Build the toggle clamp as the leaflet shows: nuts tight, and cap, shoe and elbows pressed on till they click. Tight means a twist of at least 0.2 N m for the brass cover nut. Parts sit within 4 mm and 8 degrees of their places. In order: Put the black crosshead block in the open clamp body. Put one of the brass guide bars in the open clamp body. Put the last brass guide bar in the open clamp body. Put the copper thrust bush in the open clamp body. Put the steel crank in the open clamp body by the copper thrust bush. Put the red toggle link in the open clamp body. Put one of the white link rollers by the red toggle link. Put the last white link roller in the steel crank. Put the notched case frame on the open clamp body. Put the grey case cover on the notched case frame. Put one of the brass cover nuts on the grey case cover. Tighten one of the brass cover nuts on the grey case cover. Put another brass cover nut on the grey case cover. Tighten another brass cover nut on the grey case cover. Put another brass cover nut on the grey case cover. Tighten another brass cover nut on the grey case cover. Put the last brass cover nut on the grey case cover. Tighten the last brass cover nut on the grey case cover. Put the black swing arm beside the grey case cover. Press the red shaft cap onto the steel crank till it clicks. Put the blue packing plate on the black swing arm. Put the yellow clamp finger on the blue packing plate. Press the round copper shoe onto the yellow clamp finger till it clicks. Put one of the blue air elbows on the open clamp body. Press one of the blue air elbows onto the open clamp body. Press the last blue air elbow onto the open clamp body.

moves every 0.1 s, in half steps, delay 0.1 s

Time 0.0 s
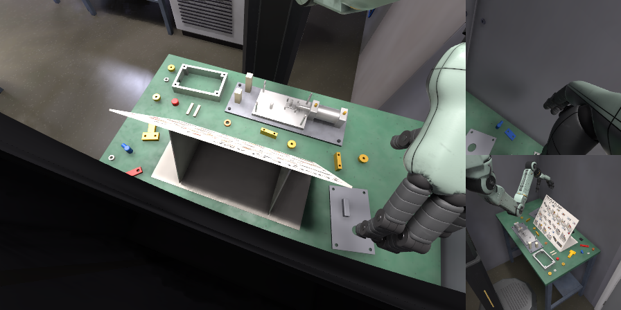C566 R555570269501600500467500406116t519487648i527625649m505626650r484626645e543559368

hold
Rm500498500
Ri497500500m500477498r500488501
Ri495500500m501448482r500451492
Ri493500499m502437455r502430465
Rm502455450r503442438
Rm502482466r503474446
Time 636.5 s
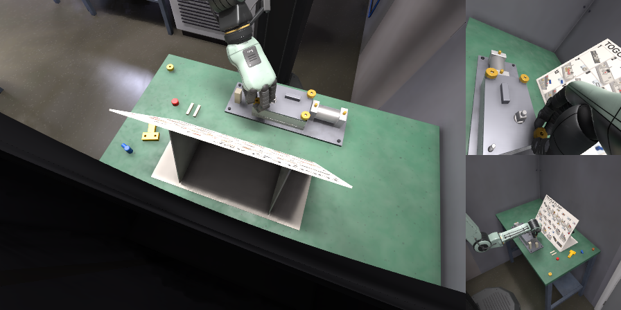C566 R517626349502600498548497412015t520539648i531573650m508574650r487552567e534568452

R498500499500536500500t502519493i498490496m500489495
R500500500500538500500t502521493i498489496
R500500500499538502500
R499500502499536502500t501519494i498491497m499490496
R497500500500536500500t502521493i498490497m499489495
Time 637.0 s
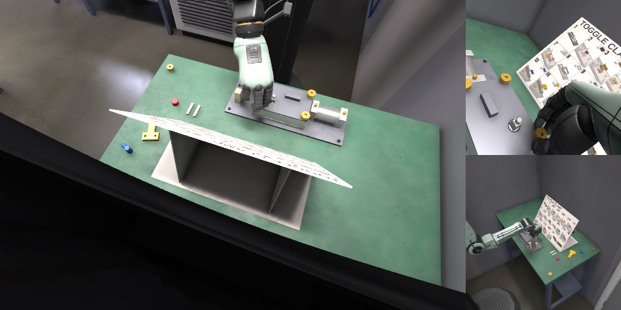C566 R518627349501600497509497400015t520539648i531572649m509574650r487552567e539569460

R497500500500536500500
R497500500499538502500
R499500502500538503500
R499500502502536501500
R497500500500536500500
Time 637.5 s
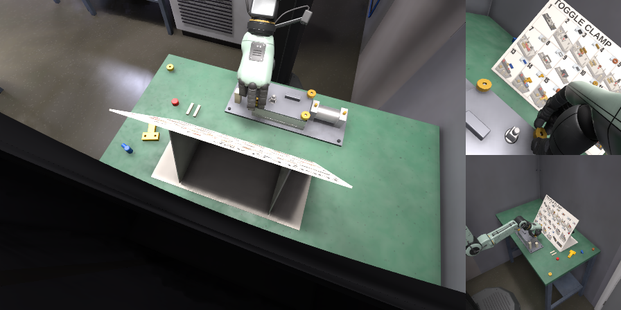C566 R518626349500600496474497404015t520539648i531572650m508573650r487552567e542570464

R497500500500538500500
R499500502502538501500
R497500500502536501500
R497500500502536501500
R499500502502538501500
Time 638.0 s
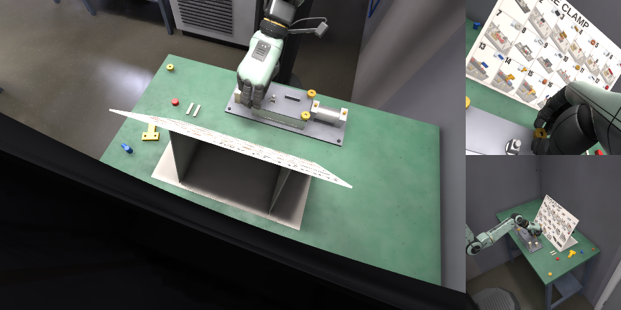C566 R518626348499600497442497419015t520539648i531572650m508573649r487552567e543570462

R499500502500538500500
R497500500500538500500
R497500500503538500500
R499500502503536500500
R499500502502536501500
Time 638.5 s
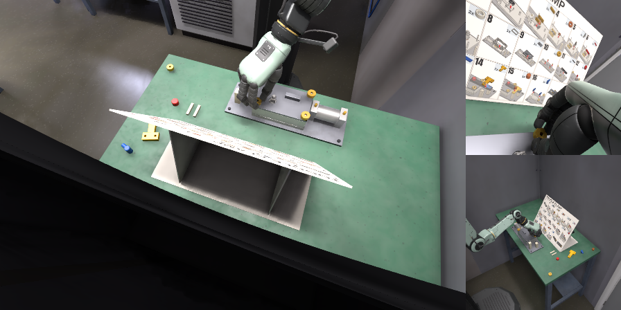C566 R519626348498600497416497445015t520539648i531572649m508573649r487552567e544569456

R499500502502538501500
R499500502503538500500
R499500502503538500500
R499500502503538500500
R499500502501536498500
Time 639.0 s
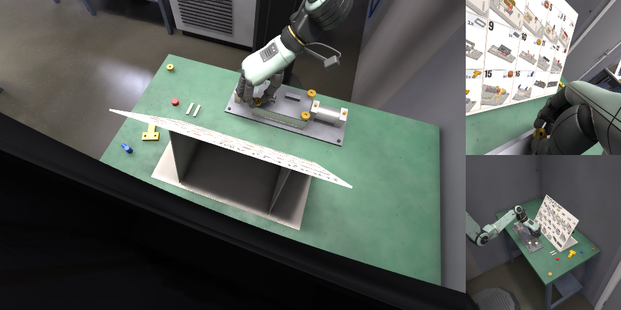C566 R518627347497600498402497478015t520539648i531572649m508573649r487552567e545567445

R499500502500536500500
R499500502502538501500
R499500502503538500500
R499500502503536500500
R499500502501536498500t501518494i498492497m500491497
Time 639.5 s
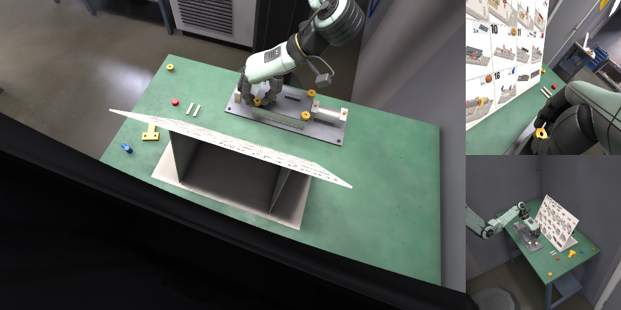C566 R518627347496600499401497511015t520539648i531572649m508573649r487552567e546562433

R499500502501536498500t501520493m500490496
R497500500500536500500t501521493i498491497
R500500500500538500500t501519493i498492497m499491496
R500500500503536500500t502522493i498492497m499490496
R499500502503520500500
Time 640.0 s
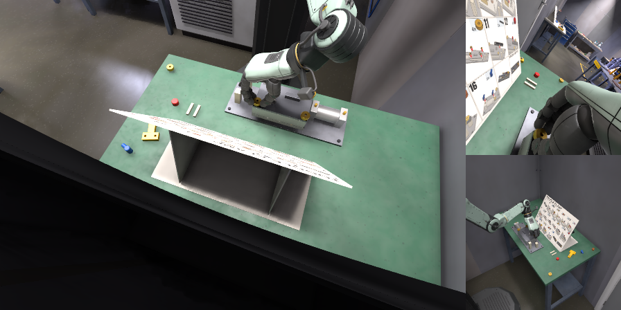C566 R518627347497600500411497545015t519538648i531571649m509573650r487552567e546556421

hold
Rt503522493
hold
R500500503500504500500
R499500502500516500500
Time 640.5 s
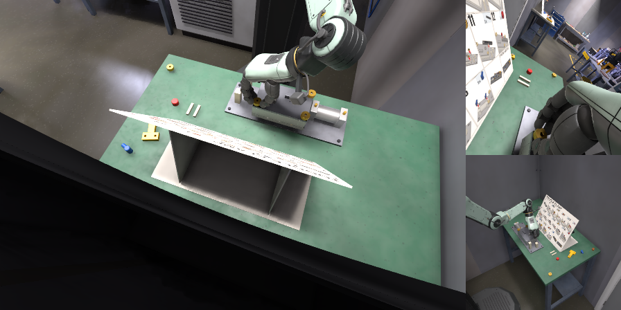C566 R518627347497600501417496556015t519539648i530571649m508573650r487552567e545554417

R499500502500530500500
R499500502500536500500
R499500502501538498500
R499500502500538497500
R499500502498536499500
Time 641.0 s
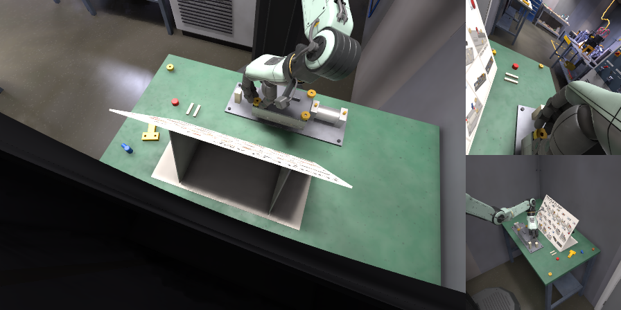C566 R517627346497600502432496574015t519539648i530571649m508573650r487552567e543548409

R500500500500536500500
R500500500501538498500
R500500500501538498500t504522492
R500500500500534500500
R499498502500520500500
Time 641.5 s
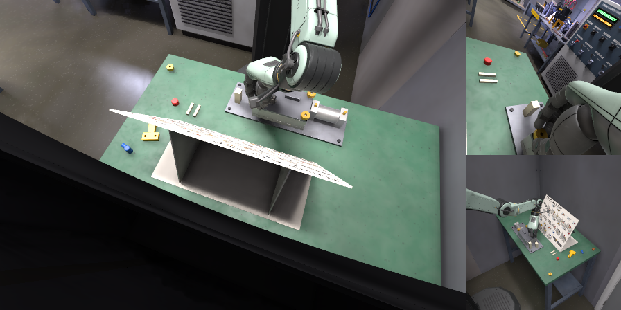C566 R517627346498600503467497594015t519539648i530571649m508573650r487552567e539537397

hold
hold
Rt503516495i499494498m499492497
Rt501506499i500498500m500497499
Rt499500500i500501500m500501500
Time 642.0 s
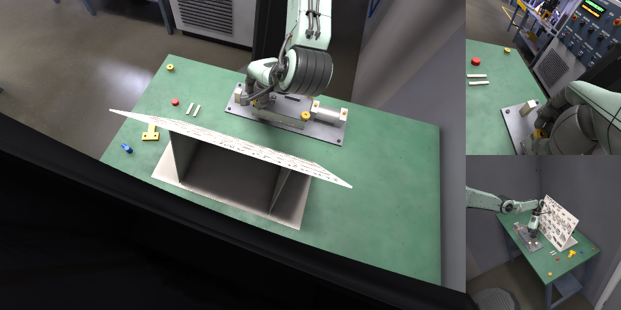C566 R517627347498600503475497597015t520539648i530571649m508573650r487552567e537534395

Rt500499500
R500500500i500501500m500501500
Ri500501500m500501500
Rt500500499i500502500m500502500
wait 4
R500496500500484500500
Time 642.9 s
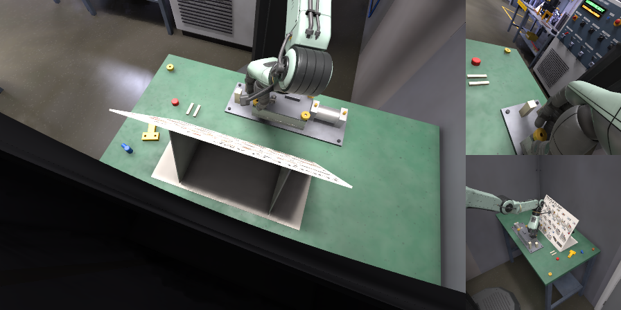C566 R517626347498600503475497597022t519535648i531575649m508577650r487552567e537534395

R500494500500468500500
R502494501500464500500t500500501i500501500m500501500r500498503
R502494501500464500500r500498504
R502496501500462500500i500501500r500498504
R502498501500462500500i500502500r500499506
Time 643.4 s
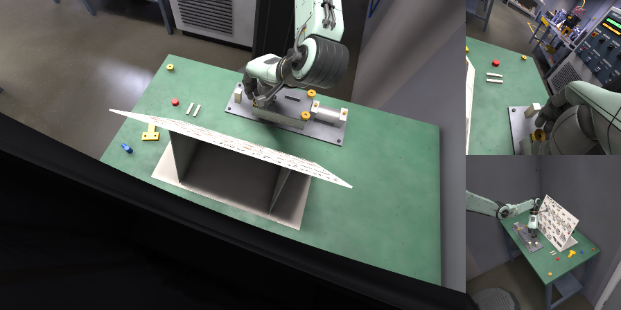C566 R517625347498600503451497587022t519535648i531575649m508577650r487550570e541543403

R502500501499462502500t500499500r500499506
R502500501499464502500r500499506
R499500502499464502500i500501501
R500500500500462500500r500500502
R500502500500462500500r500500501
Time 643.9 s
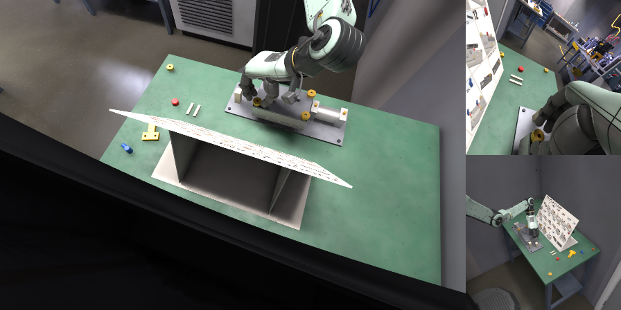C566 R518625347497600501423497564024t519534649i531578650m508577650r487548578e544552415

R499502502499464502500
R500500503499464502500
R502500501500464500500
R500500500500464500500
R500500500499464502500
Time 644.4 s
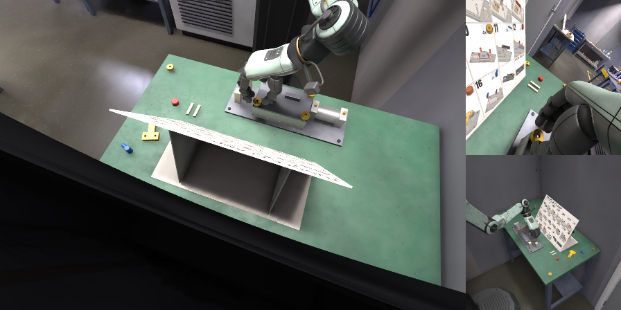C566 R518625347497600501405497532025t519534649i531578650m508578650r487548579e546559427

R500500500499464502500
R500500503498462499500
R500500503498462499500
R499500502500464500500
R500500500499464502500
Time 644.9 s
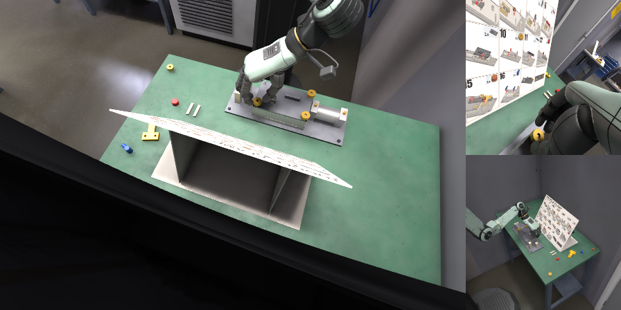C566 R518625347497600499400497496025t519534649i531578650m508577650r487548579e546565439

R500502500499464502500
R499502502498464499500
R499500502498464499500
R499500502500462500500
R500500500500462500500
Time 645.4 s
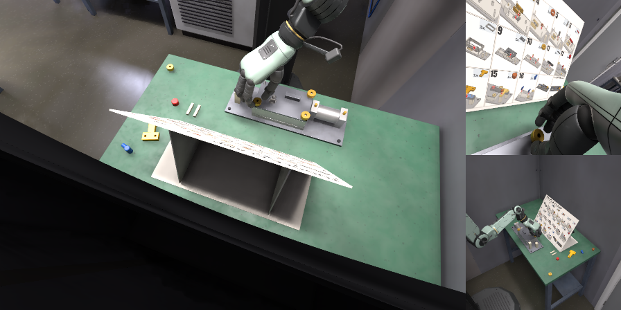C566 R518625348497600498408497462025t519534649i531578650m508578650r487548579e544568450

R500500500498464499500
R499502502498464499500
R499500502497464500500
R499500502499464502500
R499500502500464500500
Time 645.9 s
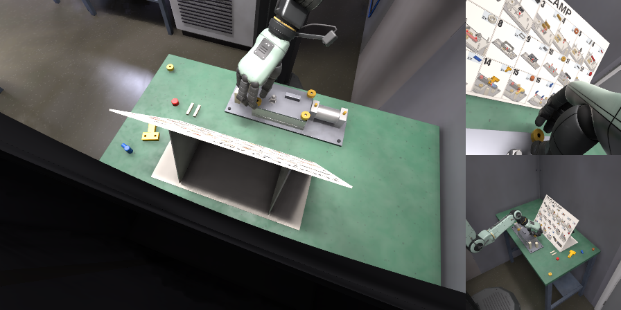C566 R518625348498600497427497431025t519534649i531578650m508578650r487548579e543569459

R499500502498464499500
R500500500498462499500
R500500500500462500500
R499500502500464500500
R499500502500464500500
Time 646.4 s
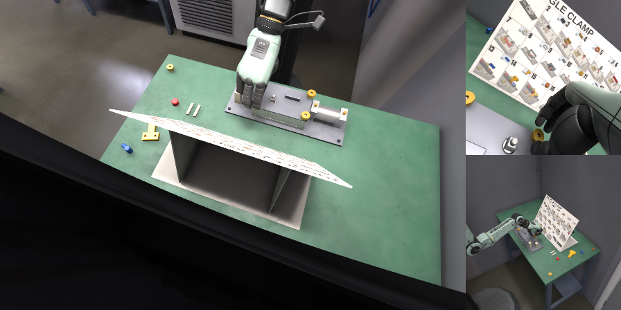C566 R518625349499600497453497412025t519534649i531578650m508578650r487548579e542570463

R500500500500464500500
R500500500500464500500
R499500502500462497500
R497500500500462497500
R498500499500464500500
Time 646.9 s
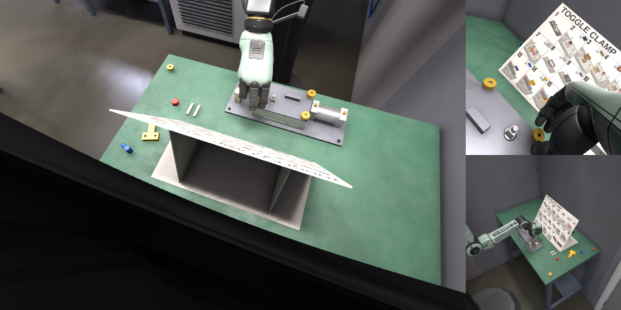C566 R518625349500600497491497400025t519534649i531578650m508578650r487548579e541570463

R500500500500464500500
R500500500500462500500
R497500500500462500500
R498500499500464500500
R498500499501464498500
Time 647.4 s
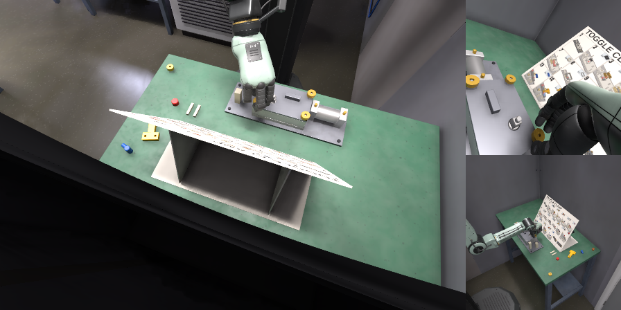C566 R517625349501600497527496404025t519534649i531578650m508578650r487548579e537569457

R498498499501464498500
R498500499500464500500
R500500500502462501500
R498500499503462500500
R498500499501464498500
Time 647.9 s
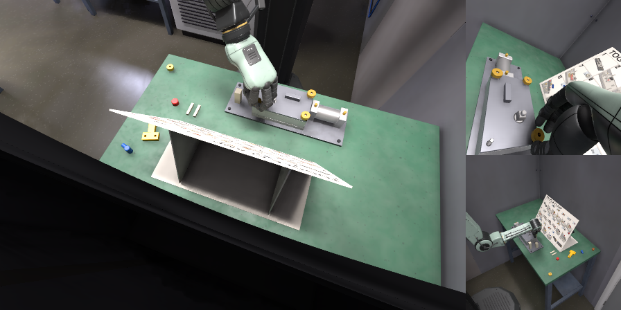C566 R517625349502600497559497420025t519534649i531578650m508578650r487548579e532567448

R500500500500464500500
R500500500500464500500
R500498500501464498500
R500498500501464498500
R498500499502462501500
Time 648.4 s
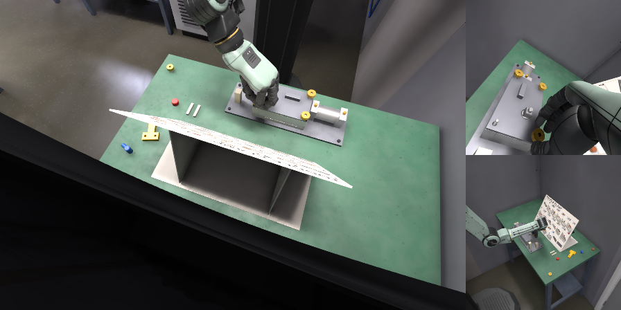C566 R517625349503600498584496445025t519534649i531578650m508578650r487548579e526562438

R498500499502462501500
R498500499501464498500
R500500500501464498500
R501500498500466500500
R501498498500480500500
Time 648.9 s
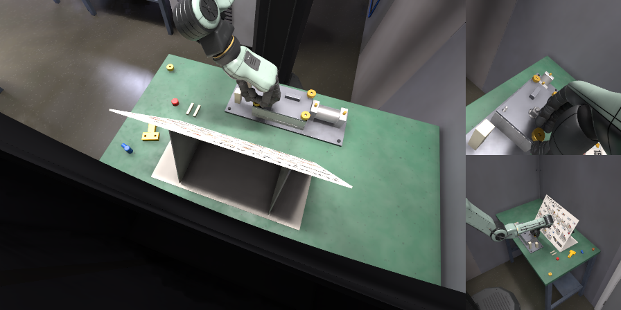C566 R516625349504600500598496479025t519534649i531578650m508578650r487548579e521556426

R500498500502494501500
hold
hold
R500500500500484500500
R500500500500468500500
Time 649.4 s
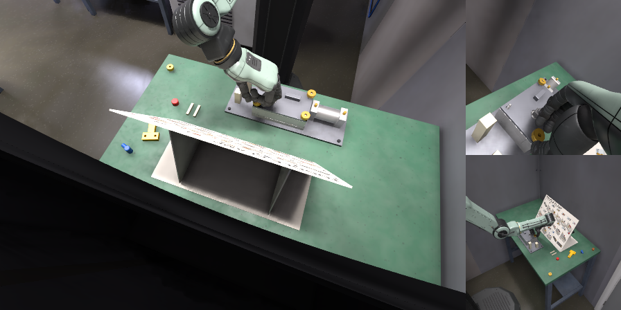C566 R516625349503600500599497488025t519534649i531578650m508578650r487548579e520554423

R500500497500464500500
R500500497500464500500
R501500498500462500500
R500502500500462500500
R500502500502464501500
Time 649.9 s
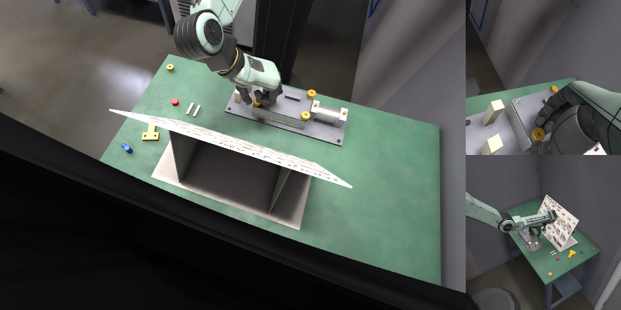C566 R516625348503600501598497522025t519534649i531578650m508578650r487548579e518546412

R500504500502464501500
R501506498500462500500
R501504498500466500500
R500502500500480500500
R502500501
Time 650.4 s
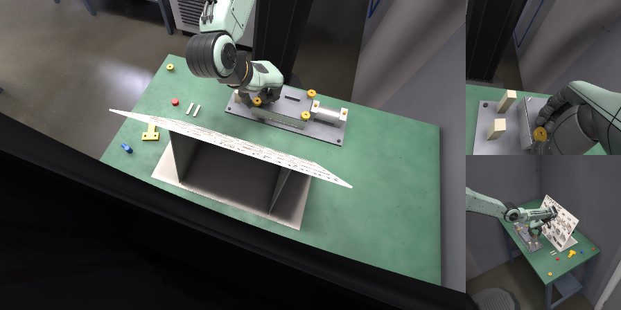C566 R516626348502600502584497554024t519534649i531578650m508577650r487548579e518535400

Rm500501500
hold
Rt500502500i500497500m500499500
Rt500505500i500494500m500495500
Ri500494499
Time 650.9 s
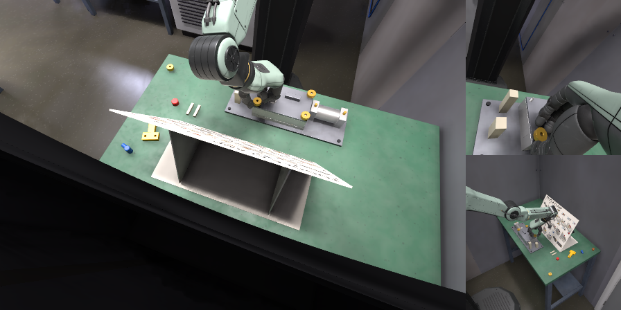C566 R516626348502600502582497557024t519535649i531577650m508577650r487548579e518534399

Rt500504500i500493499m500495500
R500500500t501505499i500496499m500498499
Rt502513496i499493498m500495497r500500497
Rt503522492i498490496m499491495r500500496
Rt503523492i498489496
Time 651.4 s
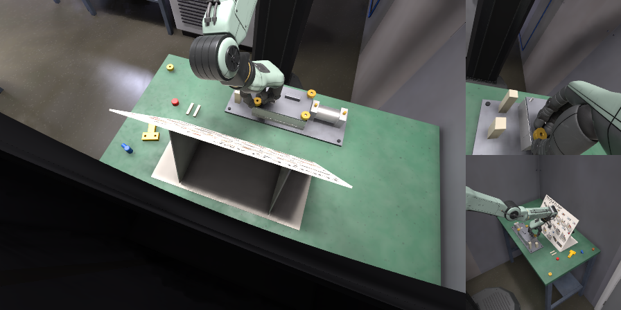C566 R516626348502600502582497557016t519538649i531572650m508573650r487548579e518534399

Ri498489496m499490496r500500497
Rr500500497
Rr500500497
Rm500490496r500501497
Rt502522493r500501497
